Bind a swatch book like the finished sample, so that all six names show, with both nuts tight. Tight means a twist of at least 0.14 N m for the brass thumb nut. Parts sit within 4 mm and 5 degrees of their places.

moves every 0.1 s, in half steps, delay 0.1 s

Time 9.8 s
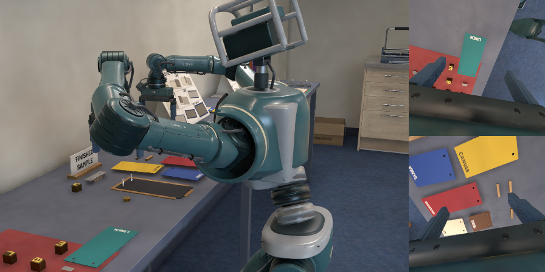C515 R456601662500600500410500545110e529552683 L447587521500600500597500476110e462551450

R516550514500588500500 L484540454500412500500e528536466
R518552514500588500500 L486542453500412500500
R520554513502586500500 L486542453500412500500
R520558515502586500500 L483544452500412498500
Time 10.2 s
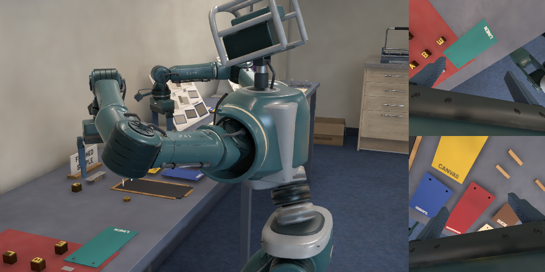C515 R460612665500600500457500590110e533555685 L443596511500600500591500542110e468559442

R520560515500584500500 L483546448500412498500
R520556513500572500500 L482550444500412500500
R516544512502554502500 L482550444498416500500
R509526507502532500500 L483544452498430500500
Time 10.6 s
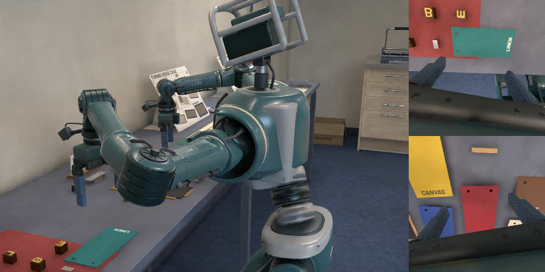C515 R464624668500600500516500599110e537560687 L440606500500600501546499589110e476570436

R502508502500510500500 L487534461500450500500
L491520479500474500500
L497506492
hold
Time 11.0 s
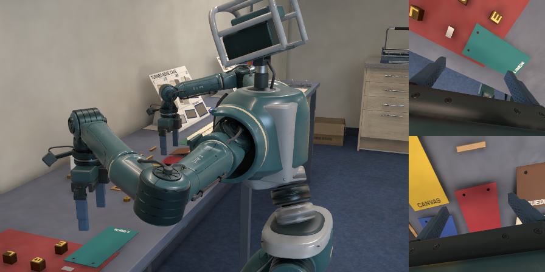C515 R465627669500600500529500596110e538562687 L437613492500600500508499600110e481576434

hold
R502522500500500500486e500500500
R504544499500502500500e496508501
R504548499e494512501
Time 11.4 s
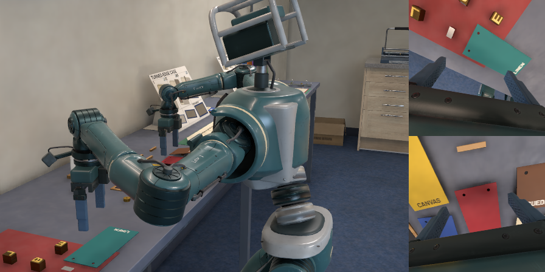C515 R465629669500600500529500596110e538562687 L437613492500600500508500600110e481576434

R502538500
R500522500
R500510500
hold
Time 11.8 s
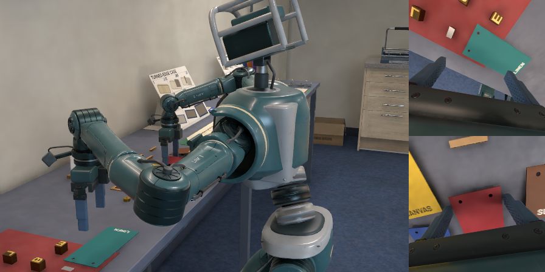C515 R466637669500600500530500595096e537564688 L437613492500600500508500600110e481576434

hold
R500500500500500502481
hold
R498500500500500500500
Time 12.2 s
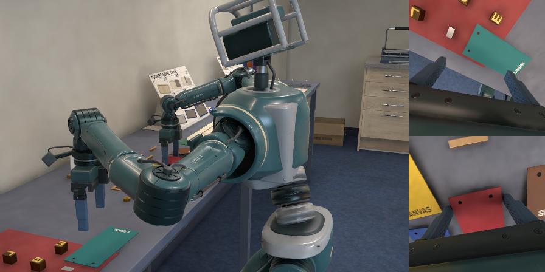C515 R466638669500600500530500595092e537564688 L437613492500600500508500600110e481576434

hold
R500500500
hold
hold
hold
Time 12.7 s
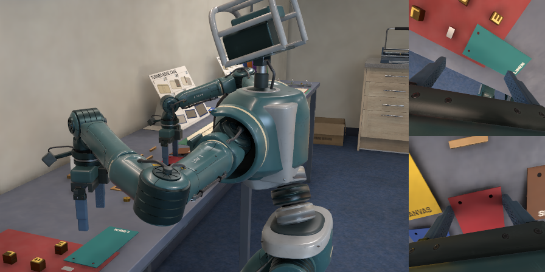C515 R466638669500600500530500595089e537564688 L437613492500600500508500600110e481576434

R497470496
R494440487
R482434456
R470446423500502500500
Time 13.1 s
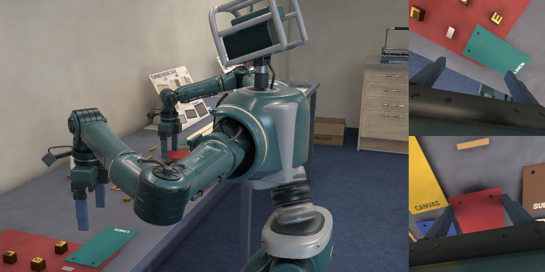C515 R465630667499600500530500595089e537562687 L437613492500600500508500600110e481576434

R459468403e430466473
R456486395500502498500
R455496393500504498500
R455500391
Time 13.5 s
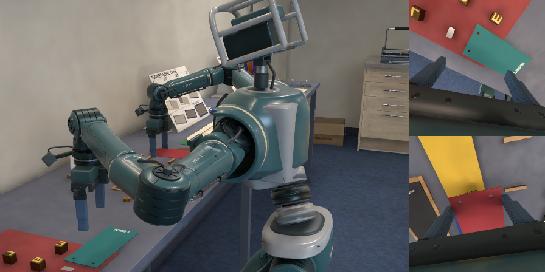C515 R457624646500600500532499595089e524556682 L437613492500600500508500600110e481575434

R455504391498504502500
R458508395
R460514400500502500500e426494441
R464520412500502500500e433496440
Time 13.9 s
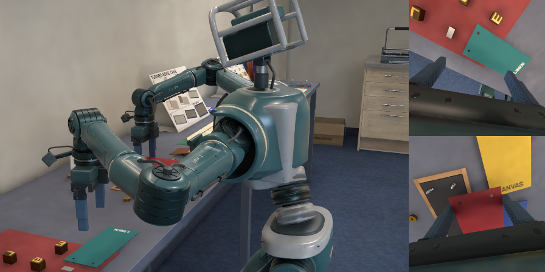C515 R448625623500600500534500594089e506554672 L437613492500600500508500600110e481575434

R471520431e451506454
R481518452
R491510475
hold
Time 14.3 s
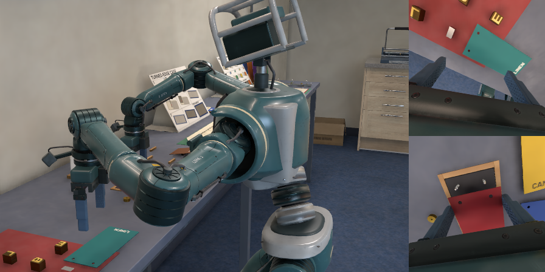C515 R443629609500600500535500594089e495555661 L437613492500600500508500600110e481576434

hold
hold
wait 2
R496502503
R492504503500502498500
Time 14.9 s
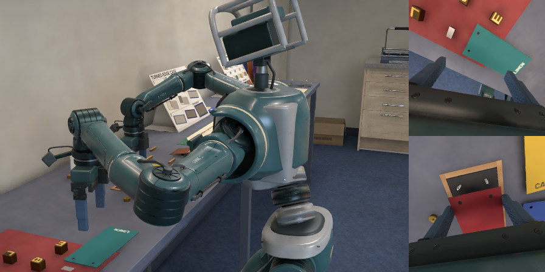C515 R443629609500600500535500594089e494555660 L437613492500600500508500600110e481576434

R490506503
R490506503
R490506503
R490506503
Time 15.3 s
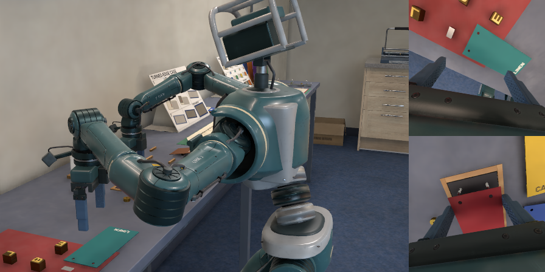C515 R441630609501600500536500593089e493556660 L437613492500600500508500600110e481576434

R490506503
R490506503
R492506503498502500500
R494508501
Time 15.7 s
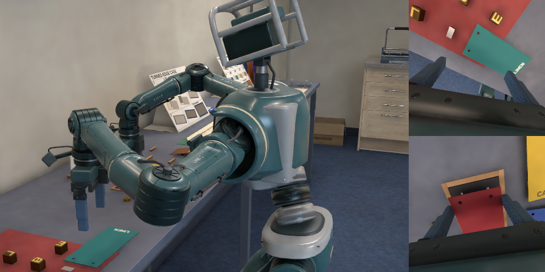C515 R439632610501600500536500593089e492557659 L437613492500600500508500600110e481576434

R498510500
R500512500
R502512500
R502512500
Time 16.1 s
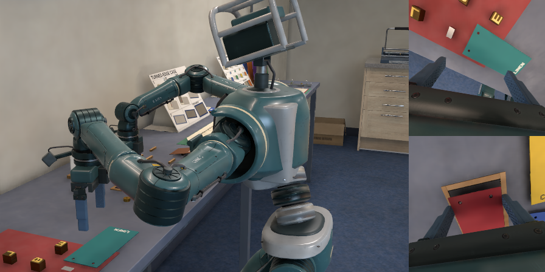C515 R438634610500600499536501593089e492559659 L437613492500600500508500600110e481576434

R500510498
R500512498
R500512500
R500512500
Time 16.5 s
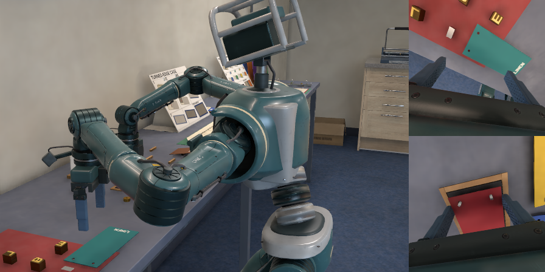C515 R438636610501600499536501593089e492560659 L437613492500600500508500600110e481576434

R500510500
R500510500
R500512500
R500510500
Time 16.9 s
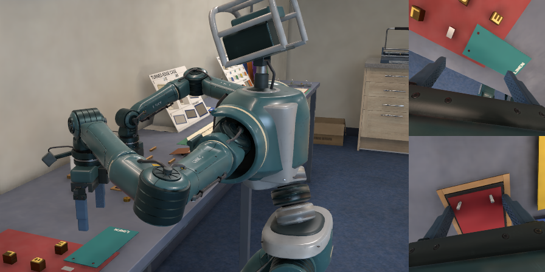C515 R438639610500600499536501593089e491561659 L437613492500600500508500600110e481576434

R500500500
hold
hold
hold
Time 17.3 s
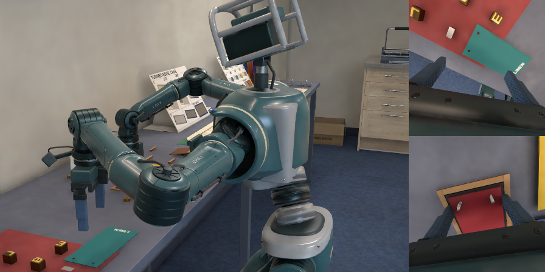C515 R438639610501600499536501593089e491561659 L437613492500600500508500600110e481576434

hold
hold
R500500500500500500514
R500500500500500500509
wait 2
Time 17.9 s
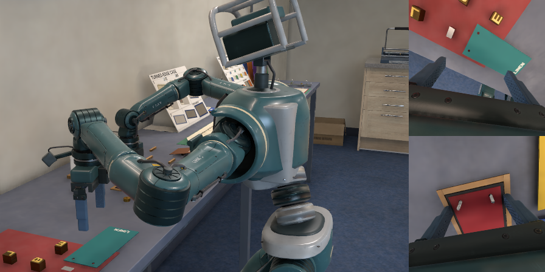C515 R438639610500600499536501593098e491561659 L437613492500600500508500600110e481576434

R502492502 L498504500500490500500
R504464503 L494518499500458500500
R512436511500500500511 L492532497500428500500
R537428533500498500500 L490534497500414500500
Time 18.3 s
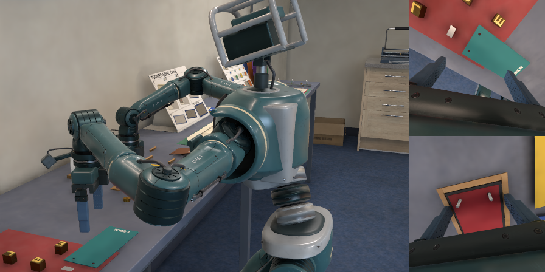C515 R438635610501600499536501593098e492560659 L436615492500600500495500600110e481576434

R562438556 L490530497500412500500
R578456570500496498500 L492528497500412500500
R585474577500496498500 L492530497500412500500
R590484581500496500500 L490534497500416500500
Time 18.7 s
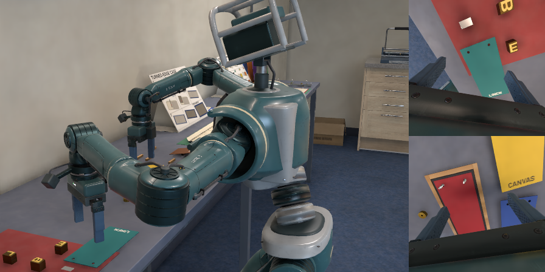C515 R450622621500600499535501594109e505553670 L434622491500600500436500577110e481576434

R589486579500494500500e608502556 L492530499500430500500
R591486579e613508547 L496516499500460500500
R589488579502496498500e614518539 L498504498
R592488581502494498500
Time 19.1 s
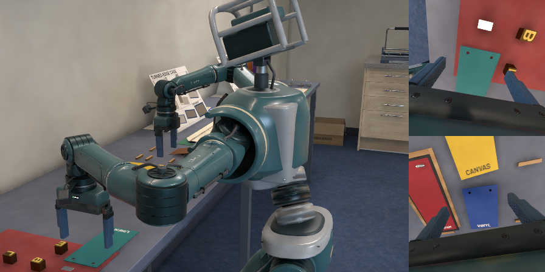C515 R468619638500600499532501595109e529554683 L432627491501600500407501537110e481576434

R592488581500494498500
R590486581500496498500
R587486579502496498500
R585488573502496498500
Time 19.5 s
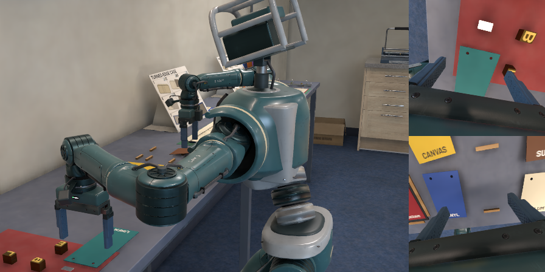C515 R487616656500600499528501596109e556563689 L432627491501600500407501537110e481576434

R576490567
R557492551500498498500
R539496535
R521498519
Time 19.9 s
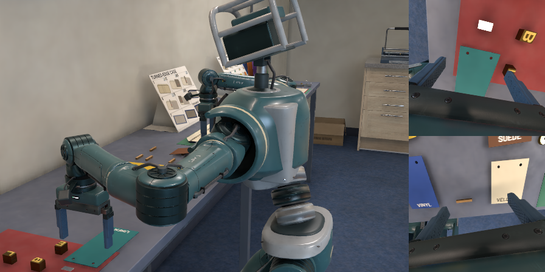C515 R503613670500600500526500597109e575574687 L432627491501600500407501537110e481576434

hold
hold
L499526504498500502486
L495550507496500503500
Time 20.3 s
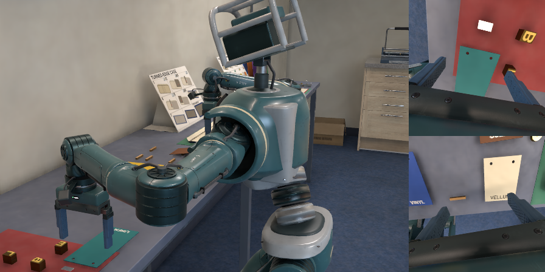C515 R505613672501600500526500597109e577576686 L432627491501600500407501537110e481576434

L497554504496500501500
L498546500
L500528500
L500512500
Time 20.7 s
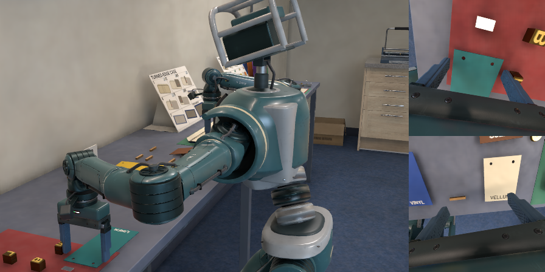C515 R505613672501600500526500597109e577576686 L432638492500600498407501537096e479576435

hold
L502504500500500500481
hold
hold
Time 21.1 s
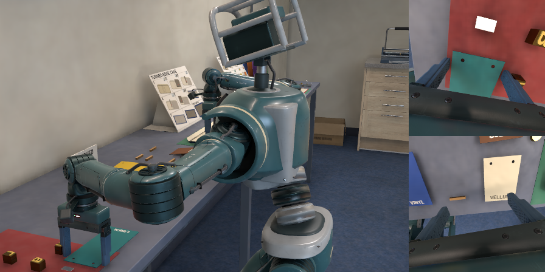C515 R505613672501600500526500597109e577575686 L431639492500600498407501536095e479576435

hold
hold
hold
L501472504
L500442512500502500500
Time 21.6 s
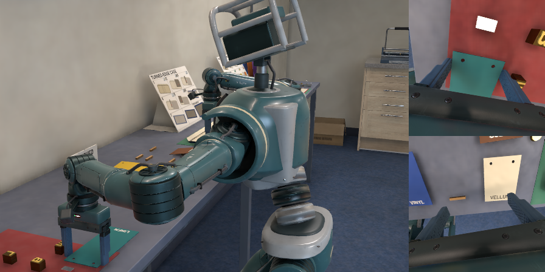C515 R505613672501600500526500597109e577576686 L432639492500600498407501536089e479576435

L502430542500512500500
L506436576500526500500e446458532
L510458602500536500500e426442550
L509482616502540500500
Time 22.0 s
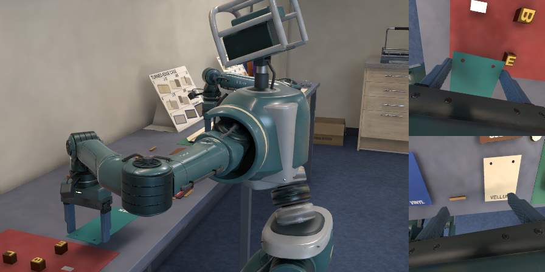C515 R505613672501600500526500597109e577575686 L432626501499600498411500545089e473571438

L510496620502544500500
L512498621502548500500
L512500619502548500500e428458596
L510500620502550500500
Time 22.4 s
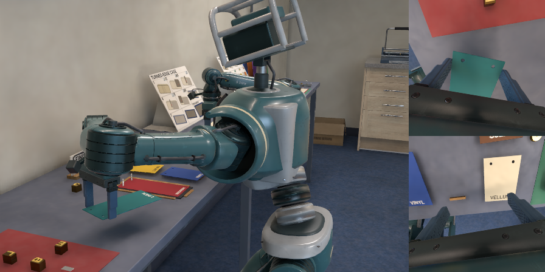C515 R505613672501600500526500597109e577575686 L435624526499600498430501572089e455560454

L510500622502554500500
L510500622502554498500
L510500622502554498500
L510500622502554500500e471494617
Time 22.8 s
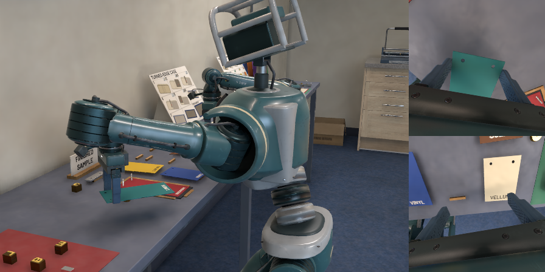C515 R505613672501600500526500597109e577575686 L437624551499600499463501593089e442554478

L510500622502552500500e481494618
L510500622502550500500e488508619
L510504622502548500500e495514616
L510508620502544500500
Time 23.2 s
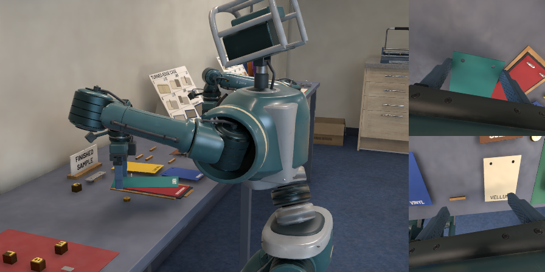C515 R505613672501600500526500597109e577575686 L439624577500600499500501600089e437554504

L509512614502540500500
L510518602502534500500
L506520578502524500500
L503518554500516502500
